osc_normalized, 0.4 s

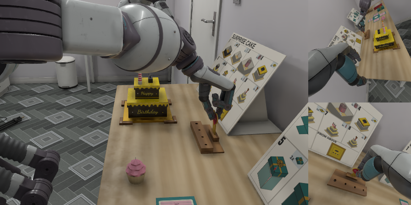R 788 -295 868, 7 -1 -100, 98 -18 7, 0, tips 21 47 153, 25 64 155, 9 54 81. L 716 240 1004, 0 0 -100, -37 93 0, 68, tips 22 -14 153, 30 -102 155, 6 -102 154. Base. Camera 487 -1012 1239, 14 91 -40, 99 -15 0

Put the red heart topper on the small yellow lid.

[-0.002, 0.001, 0.088, 0.000, 0.000, 0.000, 1.00, 0.000, 0.000, 0.000, 0.000, 0.000, 0.000, 0.000, 0.007, -0.009, 0.000, 0.000, 0.000, 0.000, 0.000, 0.000, -0.15, 0.000, 0.000, 0.000, 0.000, 0.000, 0.000, 0.000, 0.000, 0.000, 0.000, 0.000, 0.000]
